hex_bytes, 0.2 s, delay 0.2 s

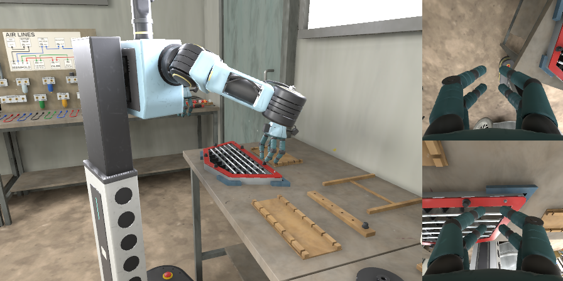R 208 387 1044, -23 97 -11, 31 -3 -95, 22, tips 18 -19 131, 19 20 132, -19 19 131, -19 -19 131. L -144 304 1487, 0 100 0, 62 0 -79, 20, tips 19 18 131, 19 -18 131, -19 -18 131, -19 18 131. Base. Camera 467, -1 29 96, 100 2 0

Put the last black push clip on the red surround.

847A4A7FF800800800CC98008008008008008008008008008008008008008047FF800800800D14800800800800800800800800800800800800800800800
